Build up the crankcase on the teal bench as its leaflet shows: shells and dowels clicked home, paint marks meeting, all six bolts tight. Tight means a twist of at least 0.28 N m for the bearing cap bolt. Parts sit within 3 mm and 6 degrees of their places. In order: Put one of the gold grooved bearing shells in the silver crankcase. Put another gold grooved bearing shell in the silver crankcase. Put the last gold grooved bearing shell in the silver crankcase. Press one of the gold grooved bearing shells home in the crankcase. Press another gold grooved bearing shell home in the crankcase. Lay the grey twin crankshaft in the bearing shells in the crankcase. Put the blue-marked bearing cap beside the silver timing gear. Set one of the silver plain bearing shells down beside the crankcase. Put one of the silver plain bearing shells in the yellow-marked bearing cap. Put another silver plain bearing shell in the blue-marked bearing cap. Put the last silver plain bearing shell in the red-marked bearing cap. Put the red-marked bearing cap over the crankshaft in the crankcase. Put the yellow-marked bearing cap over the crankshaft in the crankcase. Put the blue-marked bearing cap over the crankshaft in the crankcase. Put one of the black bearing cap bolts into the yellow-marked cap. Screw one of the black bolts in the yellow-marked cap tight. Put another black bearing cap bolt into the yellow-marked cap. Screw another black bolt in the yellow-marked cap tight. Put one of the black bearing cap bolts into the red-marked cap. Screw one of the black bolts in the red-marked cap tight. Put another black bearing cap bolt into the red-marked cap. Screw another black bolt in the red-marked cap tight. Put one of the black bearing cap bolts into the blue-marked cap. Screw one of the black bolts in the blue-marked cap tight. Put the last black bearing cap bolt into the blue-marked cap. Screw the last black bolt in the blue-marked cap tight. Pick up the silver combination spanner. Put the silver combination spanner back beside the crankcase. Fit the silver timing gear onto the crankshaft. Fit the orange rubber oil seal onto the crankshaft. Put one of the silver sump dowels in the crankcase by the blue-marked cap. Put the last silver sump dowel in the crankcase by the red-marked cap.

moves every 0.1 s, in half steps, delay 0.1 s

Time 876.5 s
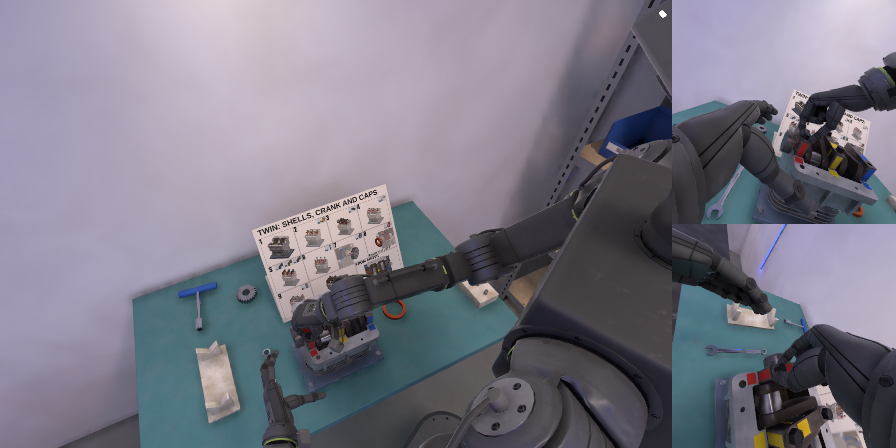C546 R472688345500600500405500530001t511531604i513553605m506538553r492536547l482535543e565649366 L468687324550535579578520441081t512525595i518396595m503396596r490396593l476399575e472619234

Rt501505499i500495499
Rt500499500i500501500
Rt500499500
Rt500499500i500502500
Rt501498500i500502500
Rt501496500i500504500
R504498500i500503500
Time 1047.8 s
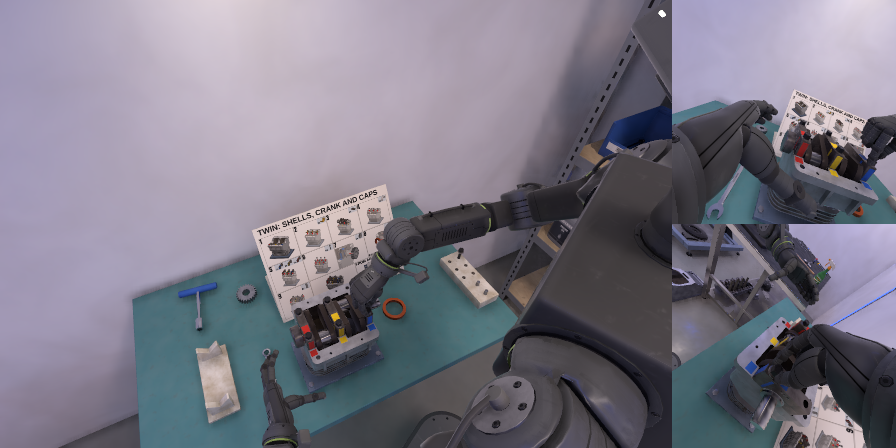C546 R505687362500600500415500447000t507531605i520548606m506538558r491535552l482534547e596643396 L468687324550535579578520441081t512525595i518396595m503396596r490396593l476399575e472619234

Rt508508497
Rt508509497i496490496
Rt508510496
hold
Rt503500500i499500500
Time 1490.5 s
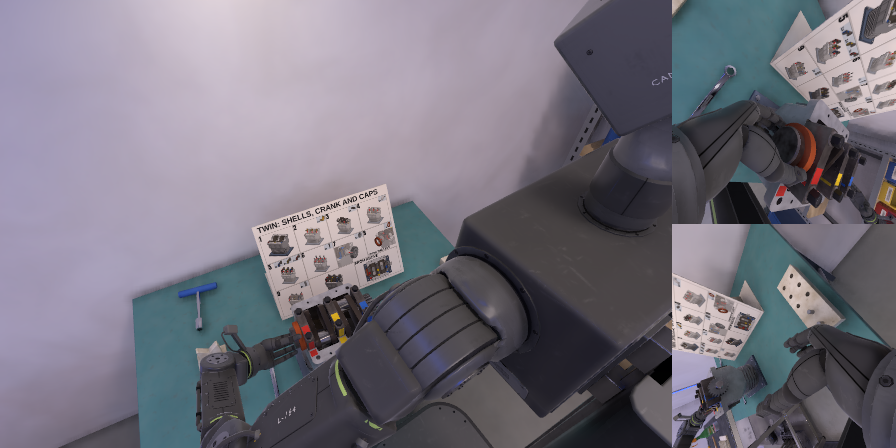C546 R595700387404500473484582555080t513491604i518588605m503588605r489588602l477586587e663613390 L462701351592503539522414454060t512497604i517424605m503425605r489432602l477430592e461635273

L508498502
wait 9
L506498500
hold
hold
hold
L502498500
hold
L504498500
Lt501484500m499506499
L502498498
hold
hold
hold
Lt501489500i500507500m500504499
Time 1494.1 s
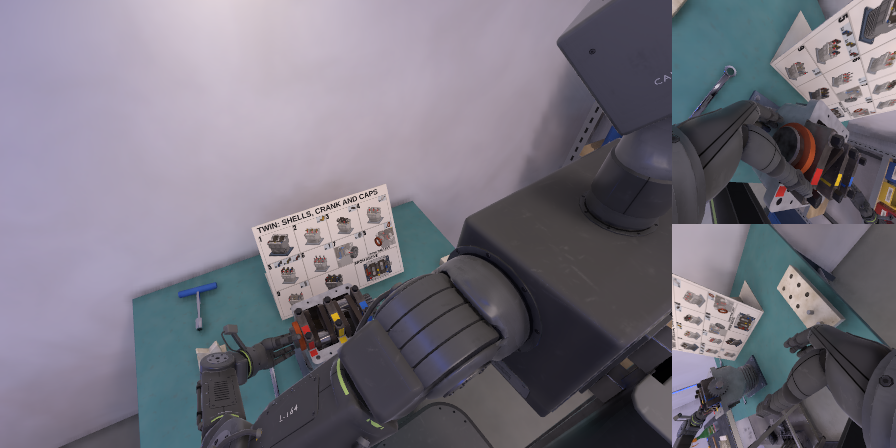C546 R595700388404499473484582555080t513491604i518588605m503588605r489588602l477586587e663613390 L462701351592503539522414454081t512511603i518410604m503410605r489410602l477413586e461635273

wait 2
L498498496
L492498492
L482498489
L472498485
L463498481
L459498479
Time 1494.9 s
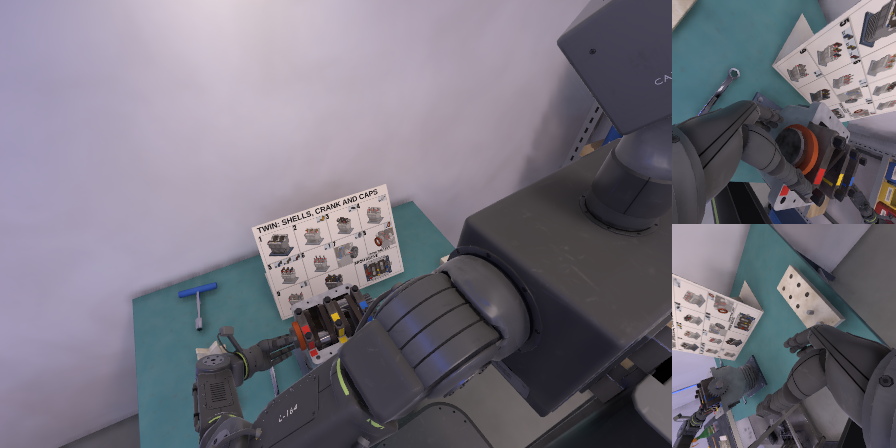C546 R595700388404499473484582555080t513491604i518588605m503588605r489588602l477586587e663613390 L460701350592503539522414454081t512511603i518411604m503410605r489410602l477413586e461635274

L457498477
L459498481
L467500483
hold
L492500494
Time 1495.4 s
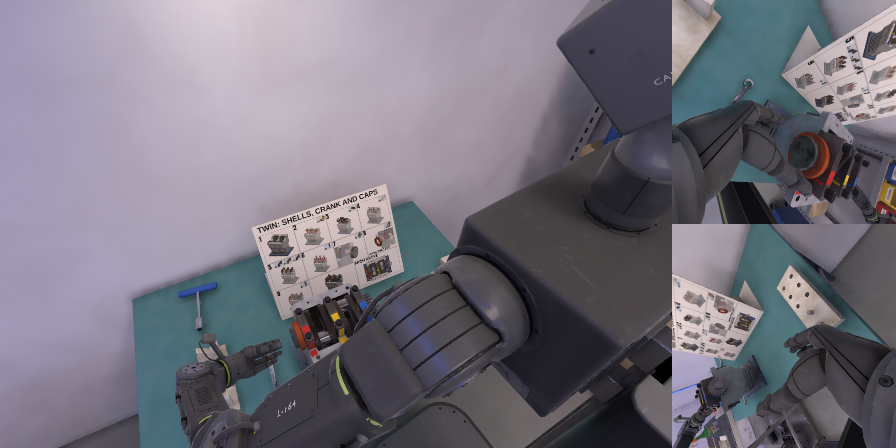C546 R595700387404499473484582555080t513491604i518588605m503588605r489588602l477586587e663613390 L451701346592503539522414454081t512511603i518411604m503410605r489410602l477413586e460635276

L498498496
hold
hold
hold
hold
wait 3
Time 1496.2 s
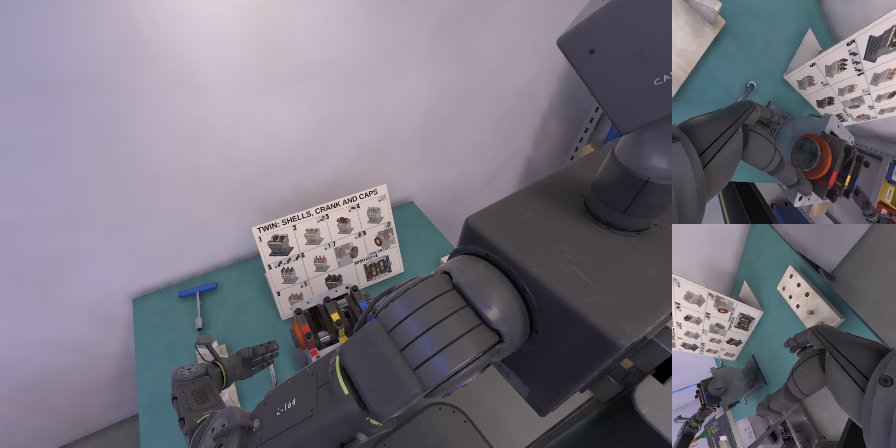C546 R595700387404499473484582555080t513491604i518588605m503588605r489588602l477586587e663613390 L450701346592503539522414454081t512511603i518411604m503410605r489410602l477413586e459635277

hold
Rm500499500
Ri499500500m500488500r500494501l500499501
Rt500499500i497501500m500466489r500468496l501483505
Rt500498500i496501499m501455470r501452477l504458498
Rm502465460r502457457l506450475
Ri498502499m502484470r501478462l504467460
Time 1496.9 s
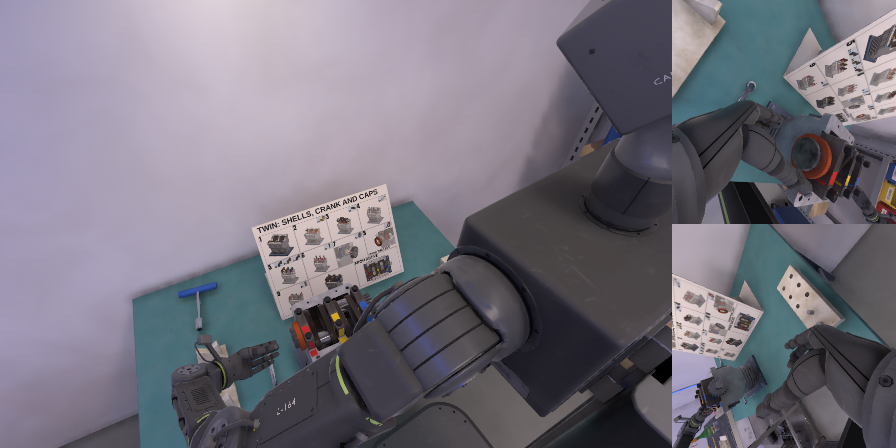C546 R595700388404499473484582555067t513490603i515587605m504553593r490555597l478565592e663613390 L450701346592503539522414454081t512511603i518411604m503410605r489410602l477413586e459635277

Rm501496486l502489469
Rm500499496r500500492
Rr500500496
Rm500500499r500501497l500500498
hold
Rr500500499l500500498
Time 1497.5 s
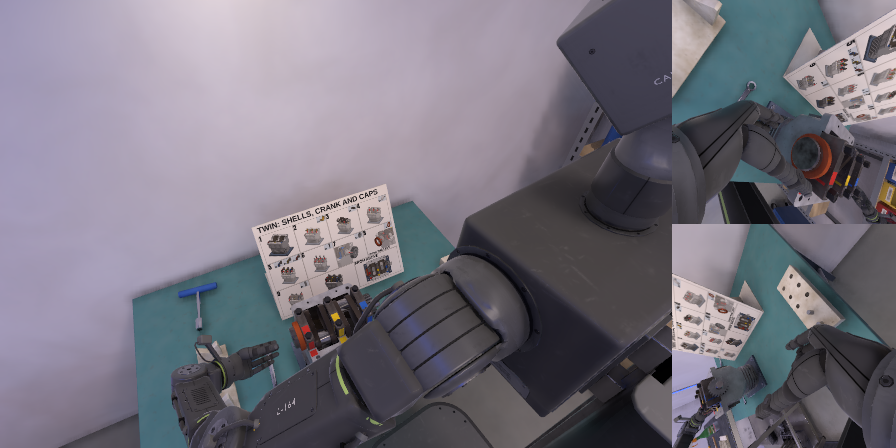C546 R595700388404499473484582555059t513490603i513587605m505537563r491534556l482532552e663613390 L450701346592503539522414454081t512511603i518411604m503410605r489410602l477413586e459635277

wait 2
R498500498504498500500
R492504500510494498500
R482510503522488493500
R472516505534482489500
R462522505548476485500e496520492
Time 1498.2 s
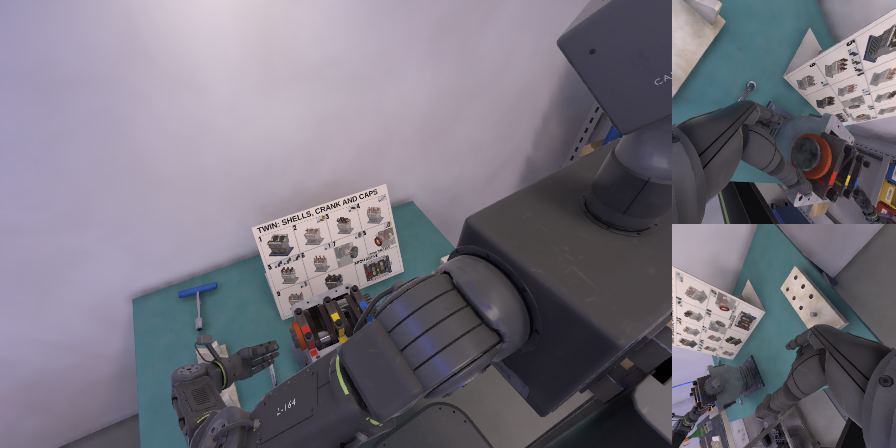C546 R593701388405503469483578560059t513490603i513587605m505537562r491534555l482532550e663613390 L450701346592503539522414454081t512511603i518411604m503410605r489410602l477413586e459635277

R452526507558470482500
R448530510567462478500e495530482
R446532514575456474500
R448534518579452472500e495536476
R453534523583448468500
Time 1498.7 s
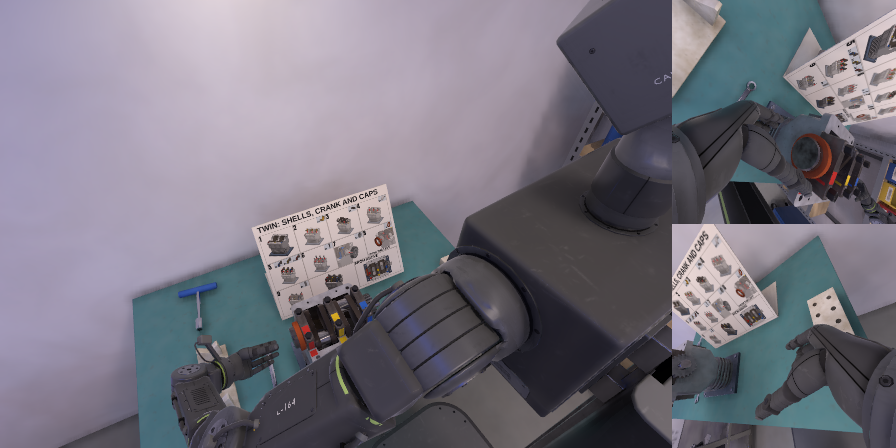C546 R583708389417534455474548584059t513490603i513587605m505537562r491534555l482532550e661619388 L450701345592503539522414454081t512511603i518411604m503410605r489410602l477413586e459635277

R463532527585444465500
R473530531583440464500
R485526534581438462500
R499524536577436460500
R513520538571436460500e503530454
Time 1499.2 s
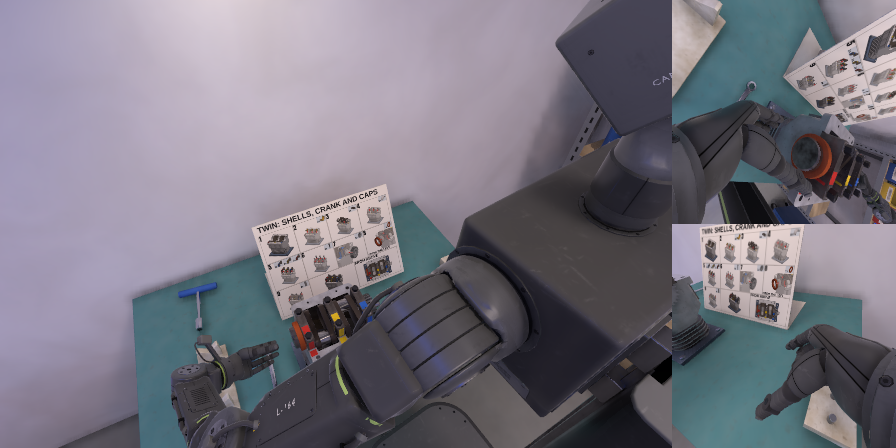C546 R577716396450577460444507583059t513490603i513587605m505537562r491534555l482532550e660626382 L450701346592503539522414454081t512511603i518411604m503410605r489410602l477413586e459635277

R527514539565436462500e503526456
R537510537557438464500e505522456
R543506533549442469500e505520456
R545504529543448473500e505516460
R545502525535454477500e505512464
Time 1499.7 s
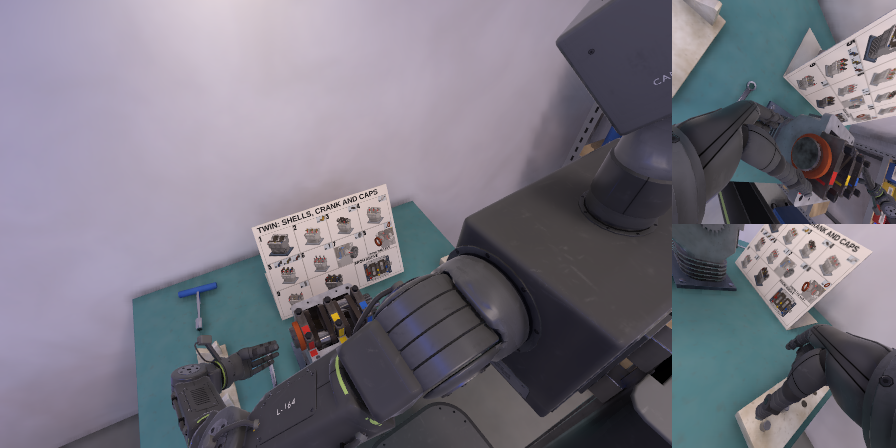C546 R584720404485598484414496551059t513490603i513587605m505537562r491534555l482532550e661631373 L450701345592503539522414454081t512511603i518411604m503410605r489410602l477413586e459635277

R541500521527460479500e505510470
R534498515522470483500e503508476
R524498509514478490500e503506482
R516498504508488494500
hold
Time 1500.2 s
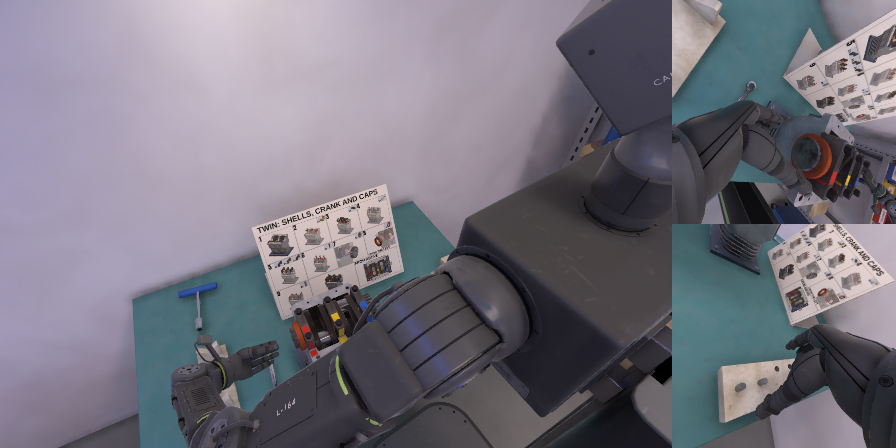C546 R592720408499600498405499530059t513490603i513587605m505537562r491534555l482532550e662633367 L450701346592503539522414454081t512511603i518411604m503410605r489410602l477413586e459635277

hold
hold
hold
hold
hold
R502500500
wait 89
R502504498t500509501i500495501
R502510498t500514501i500490501
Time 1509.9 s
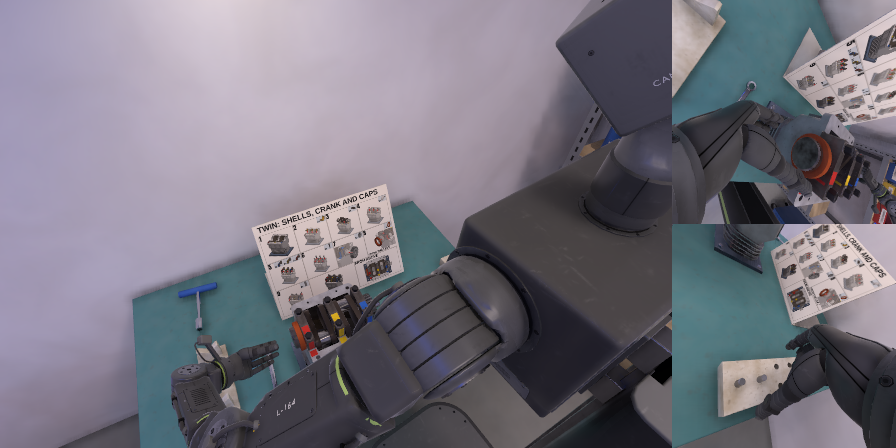C546 R592720409500600500404500527059t513490603i513587605m505537562r491534555l482532550e662633367 L450701345592503539522414454081t512511603i518411604m503410605r489410602l477413586e459635277

R502516498t500515501i500489500
R502522500t500512500i500493499
R502524500t500512500i500492499
R504526500t500513500i500489500
R504528498t500511500i500488500
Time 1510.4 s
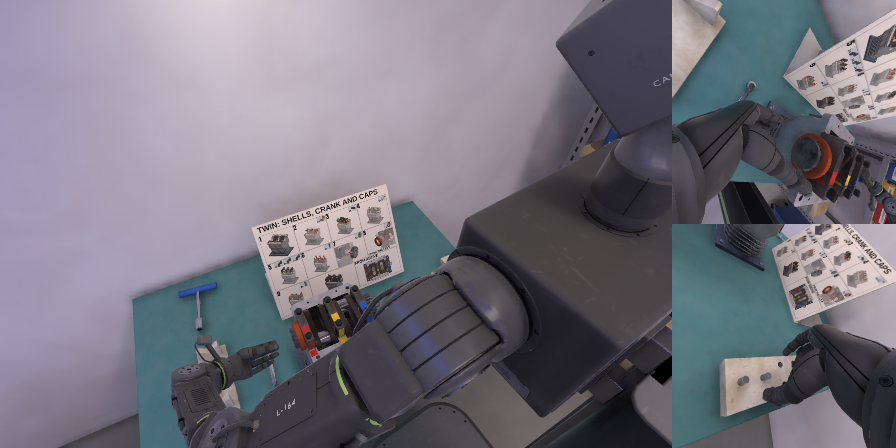C546 R593723409500600500404500527035t513507605i513574605m505537562r491534555l482532550e661635367 L450701345592503539522414454081t512511603i518411604m503410605r489410602l477413586e459635277

R504528498t500505500i500491500
R502526500t500507498i500491498m500500499r500500499l500501499
R502522500t500499500i500498500m500499500r501500500
R502516498t500502500i500497500m500499500
R502512500t501513497i502486497m500500499r500500499l501500499
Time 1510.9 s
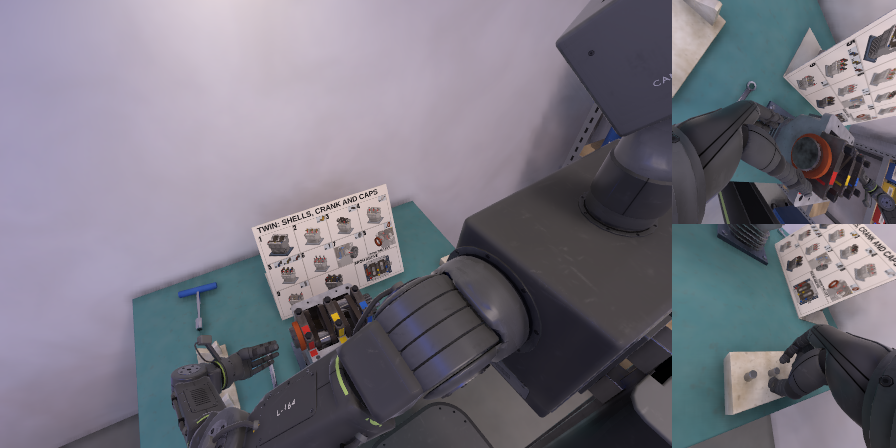C546 R593729409500600500404500527013t513521604i513558605m505537562r492534555l482533550e658638367 L450701345592503539522414454081t512511603i518411604m503410605r489410602l477413586e459635277

Rt500501500i500499500m500501500r499500500l500500501
Rt500507499i500494499l500499500
Rt499494502i498507502m500500501r500500501l500500501
Ri499505501
hold
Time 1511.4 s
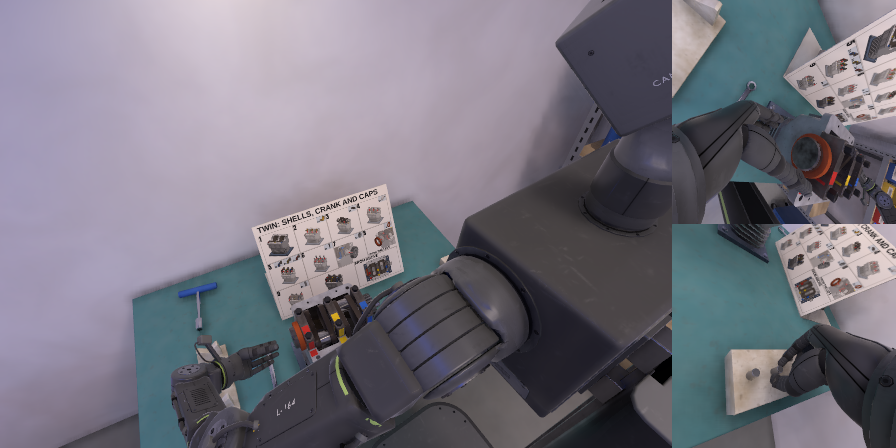C546 R593730409500600500404500527005t513526604i513552604m505537562r491534555l482533550e657639367 L450701345592503539522414454081t512511603i518411604m503410605r489410602l477413586e459635277

hold
Rt500499500
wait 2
R502500498
hold
Rt500506500i500495500
hold
R500500500t500506500i500495500
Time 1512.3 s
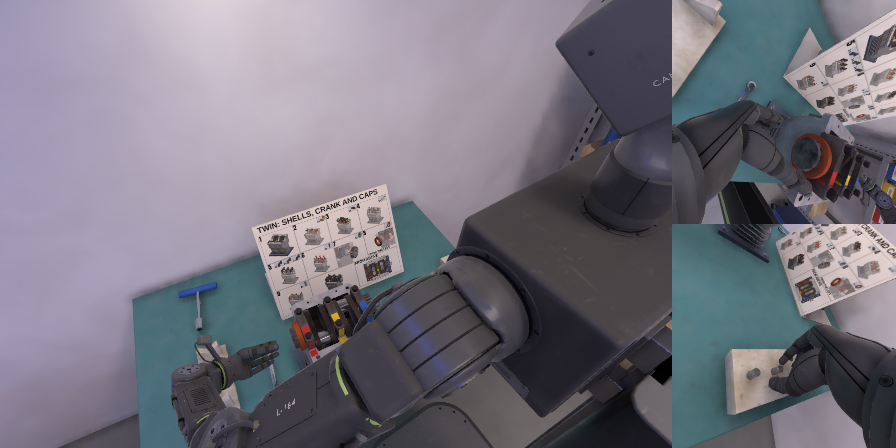C546 R593731409500600500404500527009t512524605i513555606m505536562r492534556l482533550e657639367 L450701345592503539522414454081t512511603i518411604m503410605r489410602l477413586e459635277

Rt500505500i500494500
Rt500505500i501495500
Rt500505500i501494500
Rt500502499i500498499
Rt501507497i501493497m500500499r500500499l500500499
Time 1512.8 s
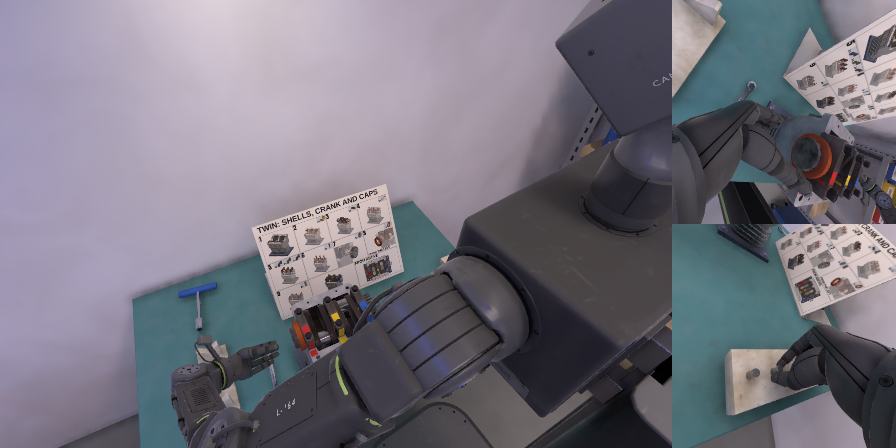C546 R593731409500600500404500527000t512530605i513549606m505536562r492534556l482533550e657639367 L450701345592503539522414454081t512511603i518411604m503410605r489410602l477413586e459635277

Rt501512495i502488495m500500497r500500497l500500498
Rt502516494i503485494l501500498
Rm500500497l501500498
Rt502514495m500500497r500500498l501500498
Rr500500498
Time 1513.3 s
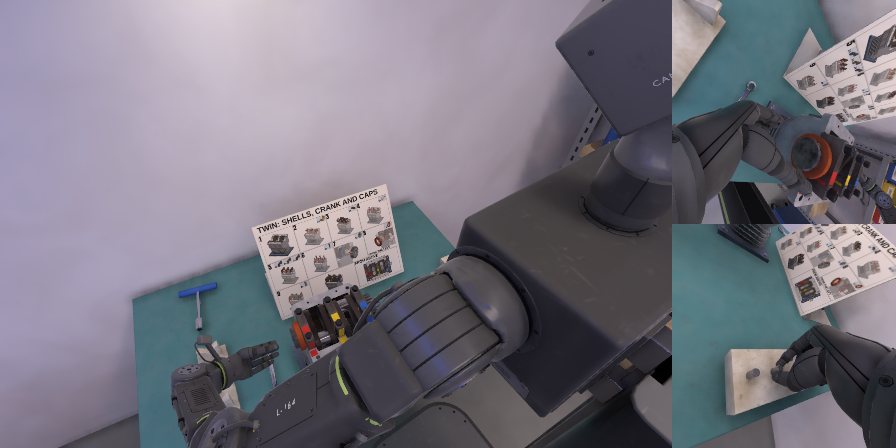C546 R593731409500600500404500527000t512531604i515548605m505537559r492534553l482533548e657639367 L450701346592503539522414454081t512511603i518411604m503410605r489410602l477413586e459635277

Rm500500497r500500498l500500498
hold
R502496498t503514495m500500497r500500498l500500498
R502490498
R502486498
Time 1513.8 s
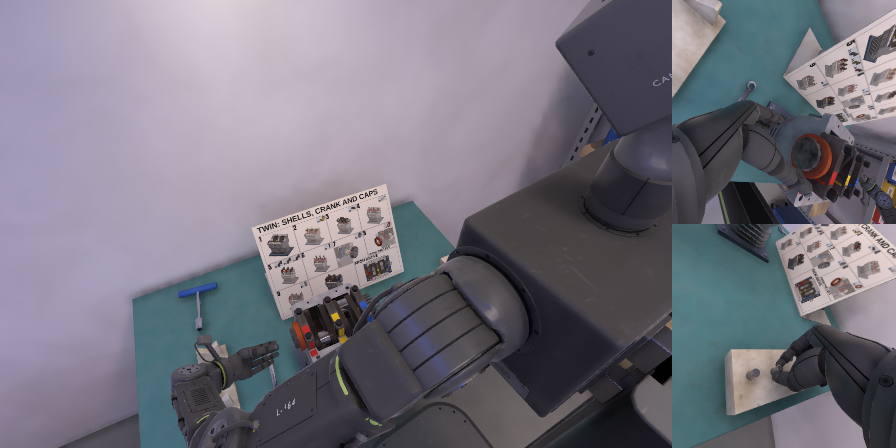C546 R593731409500600500404500527000t512531604i515548605m505537555r492533550l482533545e657639367 L450701345592503539522414454081t512511603i518411604m503410605r489410602l477413586e459635277

R502484500m500501498r500501498l500501499
R502484500
R502484500
R500484498
R500484498
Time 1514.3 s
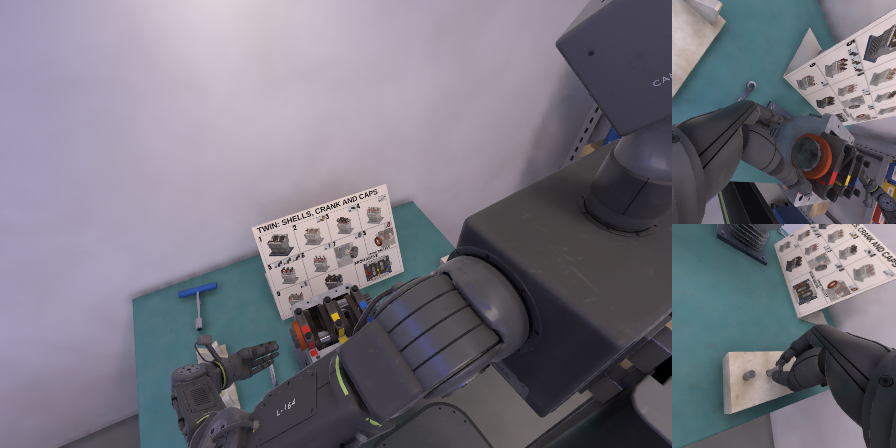C546 R593727409500600500404500527000t512531604i515548605m505538552r492534548l482534544e659637367 L450701345592503539522414454081t512511603i518411604m503410605r489410602l477413586e459635277

R500484498t504514495r499501499l500501499
R502484498
R500484498
R502484500
R500484500
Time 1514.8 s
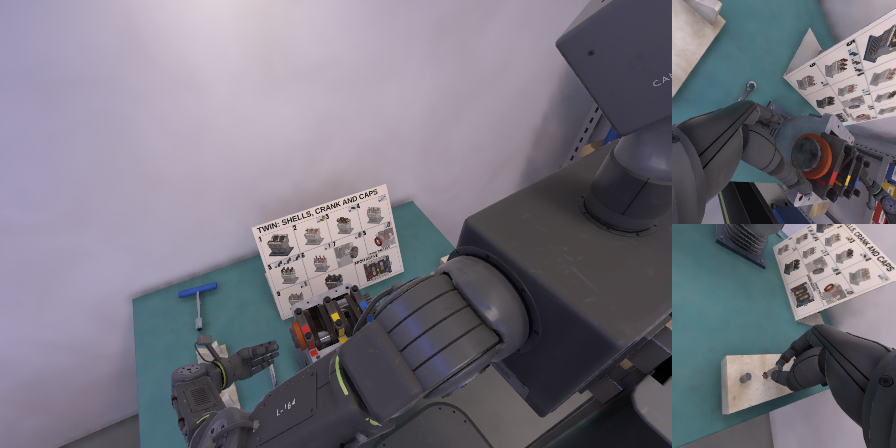C546 R593724409500600500404500527000t513531604i515548605m505538552r491535547l482535543e660635367 L450701345592503539522414454081t512511603i518411604m503410605r489410602l477413586e459635277

R502484498
R502484498
R502486498
R500490498
R500494498
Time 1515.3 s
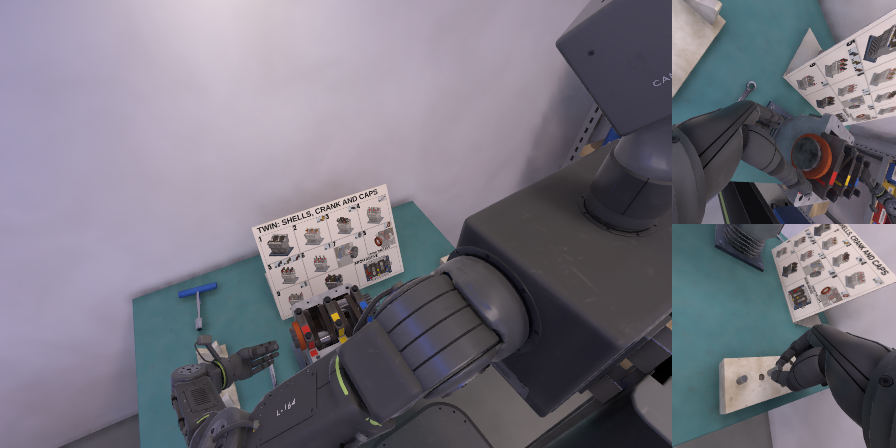C546 R593721409500600500404500527000t513531604i515548605m505538552r491535547l482535543e662633367 L450701345592503539522414454081t512511603i518411604m503410605r489410602l477413586e459635277

hold
hold
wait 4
Rt504514494r500501500
hold
R496492498
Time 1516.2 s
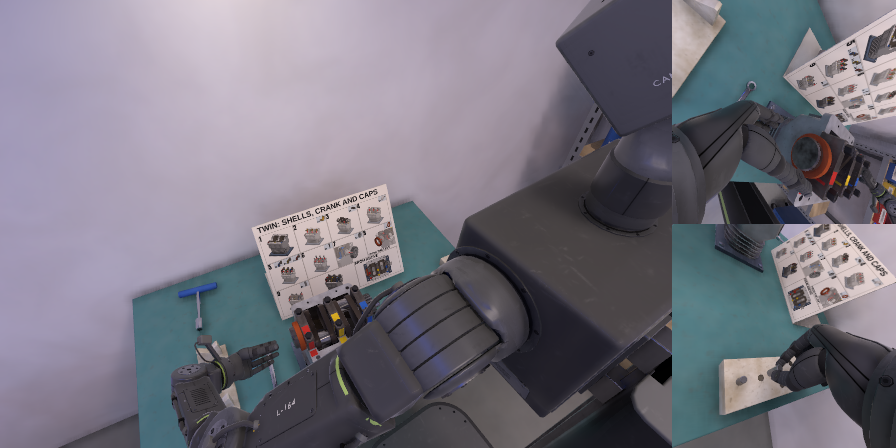C546 R593721409500600500404500527000t513531604i515548605m505538552r491535547l482535543e662633367 L450701345592503539522414454081t512511603i518411604m503410605r489410602l477413586e459635277

R486478496502496502500
R470458495502492502500
R452434491500488500500
R436416490500484500500
R424408488500482500500
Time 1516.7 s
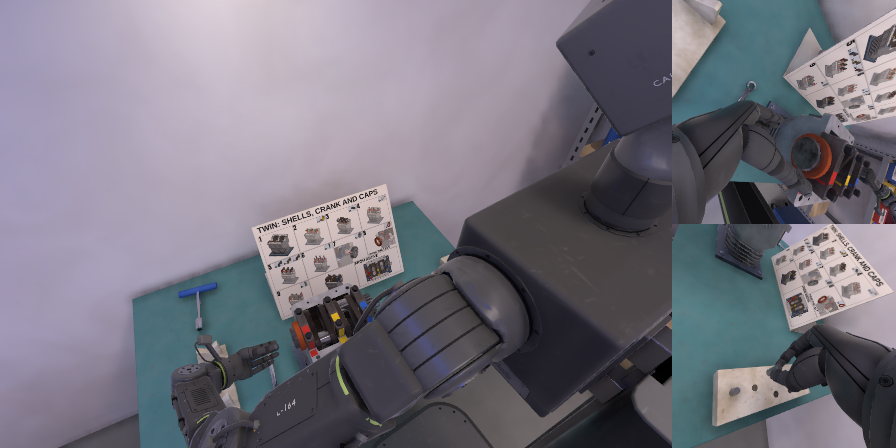C546 R589715408500600500403499524000t515531604i515548605m505538552r491536547l482535543e663632368 L450701345592503539522414454081t512511603i518411604m503410605r489410602l477413586e459635277

R416412488500480500500
R406422485500478500500
R398434485500478500500t501513495
R389446483500476502500
R385452483500476502500
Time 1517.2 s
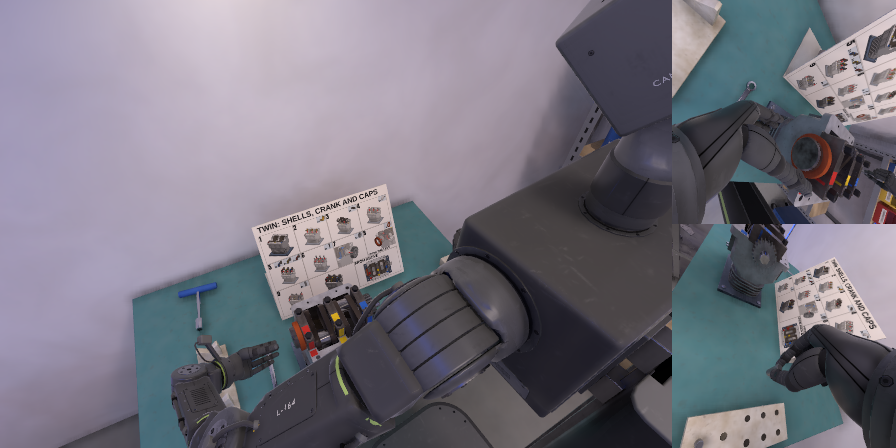C546 R571698406500600501400500510000t516532604i515548605m505538552r491536547l482535543e658635373 L450701346592503539522414454081t512511603i518411604m503410605r489410602l477413586e459635277

R383456483500476502500
R383458481500476500500
R383458481500474500500e391542535
R383460481500474500500
R381458482500474502500
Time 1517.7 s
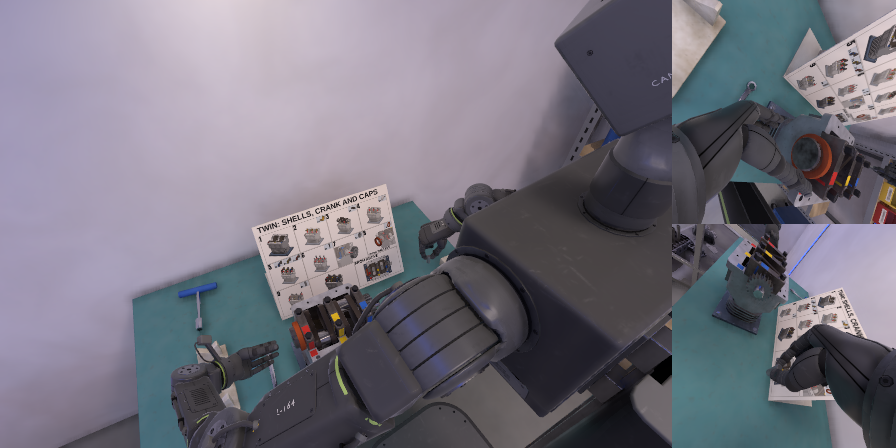C546 R546689402500600501400500493000t516532604i515548605m505538552r491536547l482535543e639646380 L450701345592503539522414454081t512511603i518411604m503410605r489410602l477413586e459635277

R381460482500476502500
R381466478500476502500e385502545
R383476471500480502500
R385490461500484502500
R389502451500488502500t500513496i501485494
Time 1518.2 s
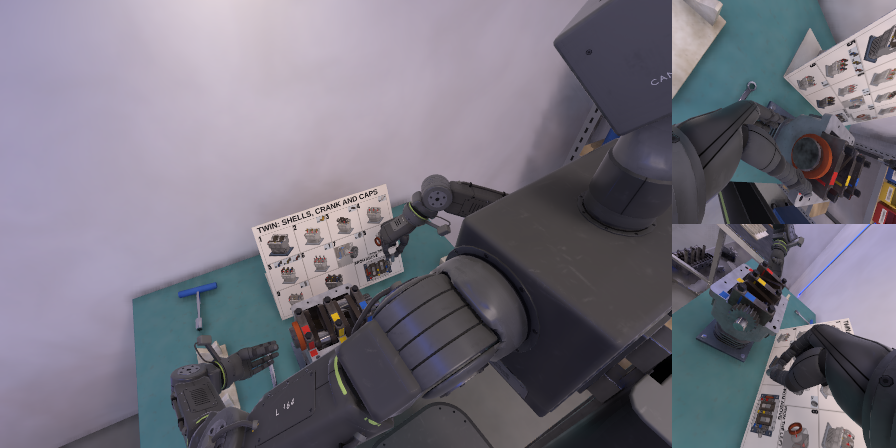C546 R524683399500600500403500477000t516532604i515548605m505538552r491536547l482535543e614649388 L450701345592503539522414454081t512511603i518411604m503410605r489410602l477413586e459635277

R392514443500490500500
R398522441500492500500e404492497
R412530447e420486498
R435536460502496502500
R463538477
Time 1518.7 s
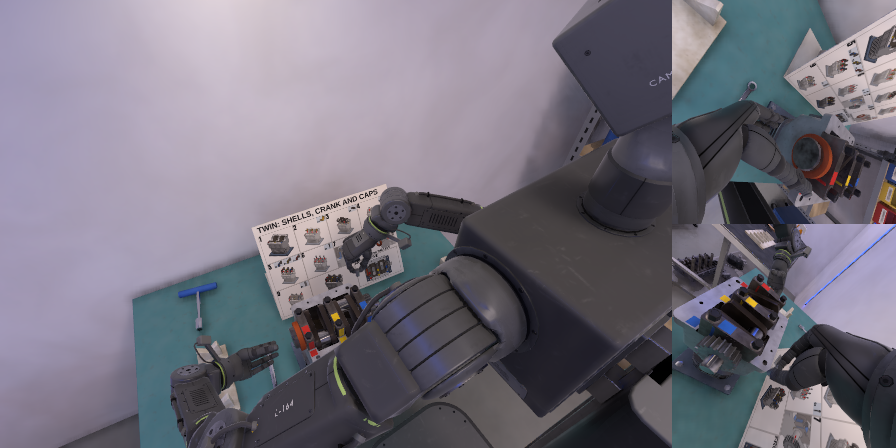C546 R499685387501600500405501468000t515531604i513548605m505538552r491536547l482535543e593648388 L449701345592503539522414454081t512511603i518411604m503410605r489410602l477413586e459635277

R486534488
Rt499514494
hold
hold
hold
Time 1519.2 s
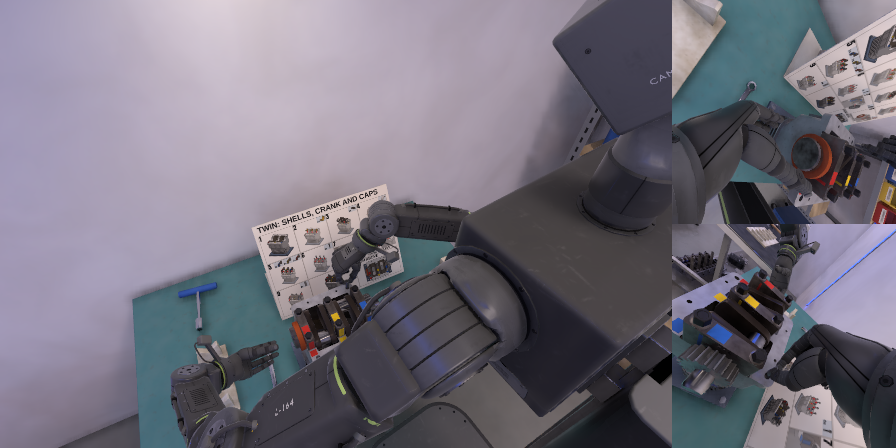C546 R494691385500600501406500467000t514531604i513548605m505538552r491536547l482535543e589648386 L450701345592503539522414454081t512511603i518411604m503410605r489410602l477413586e459634277

R502500500
hold
hold
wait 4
R504500500
R504504500
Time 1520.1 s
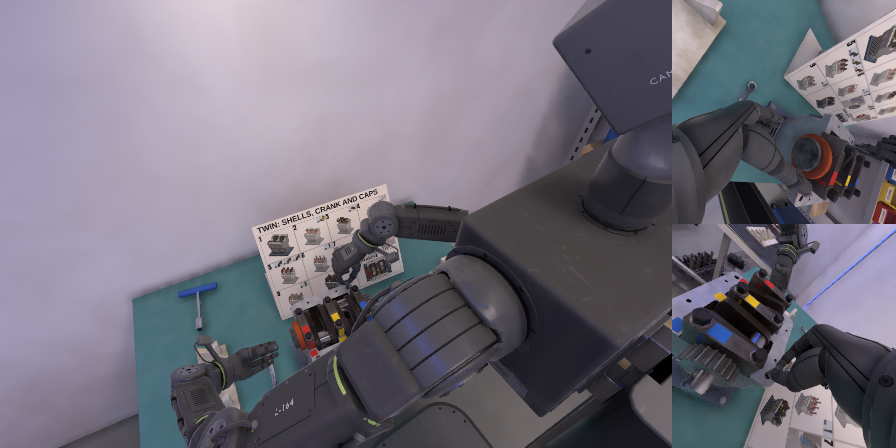C546 R494692385500600501406500467000t514531604i513548605m505538552r491536547l482535543e589648386 L450701345592503539522414454081t512511603i518411604m503410605r489410602l477413586e459635277

R506506500
R504508500
R504506500
R504506500
R504506500
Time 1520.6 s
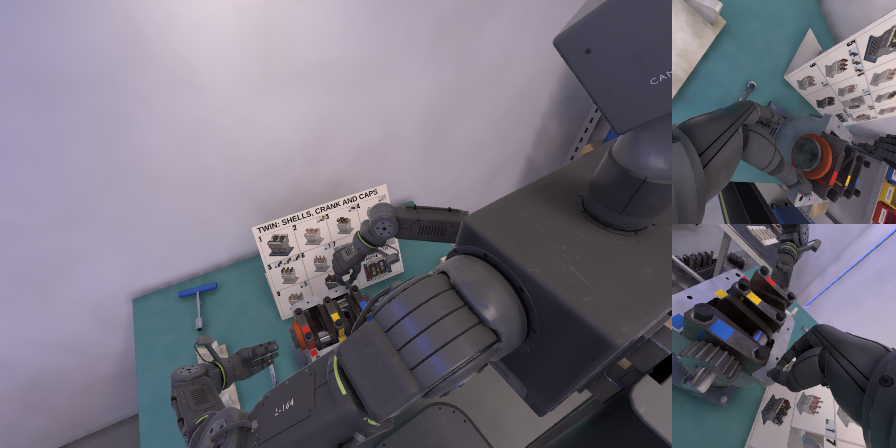C546 R494693385500600501406500467000t514531604i513548605m505538552r491536547l482535543e589648386 L450701345592503539522414454081t512511603i518411604m503410605r489410602l477413586e459635277

R504506500
R502506500
R502506500t500513496
R502508502
R504498500
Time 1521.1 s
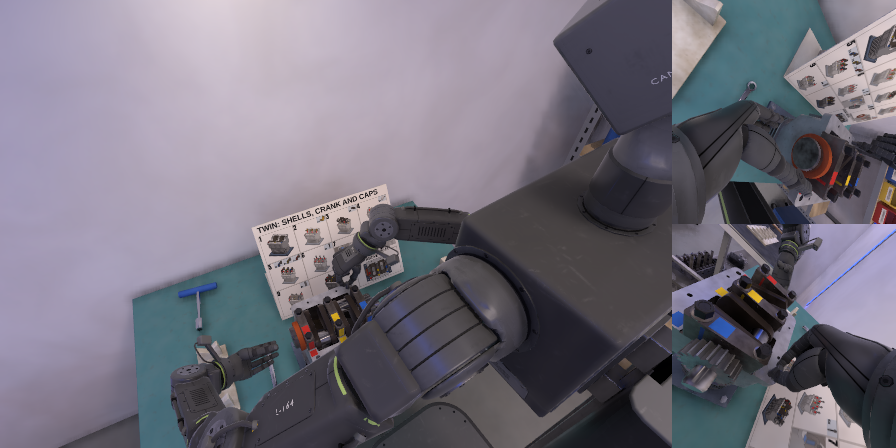C546 R494694385500600501406500467000t513531604i513548605m505538552r491536547l482535543e589648386 L450701345592503539522414454081t512511603i518411604m503410605r489410602l477413586e459634277

hold
hold
hold
hold
hold
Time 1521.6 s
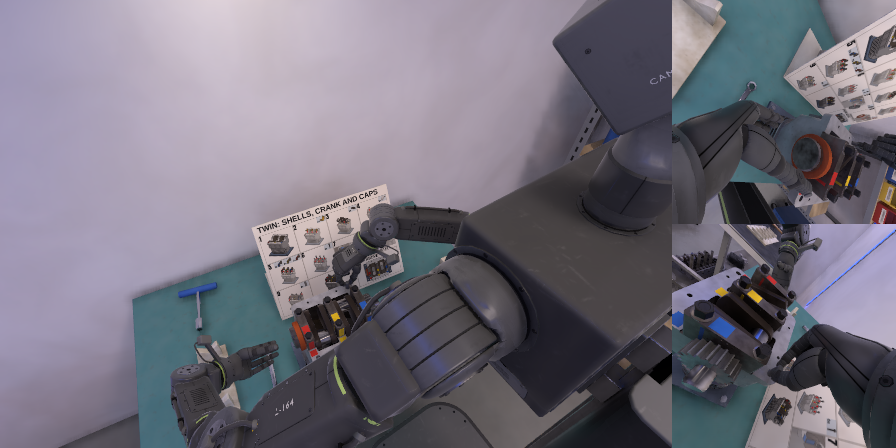C546 R494694385500600501406500467000t513531604i513548605m505538552r491536547l482535543e589648386 L450701345592503539522414454081t512511603i518411604m503410605r489410602l477413586e459635277

hold
hold
hold
hold
hold
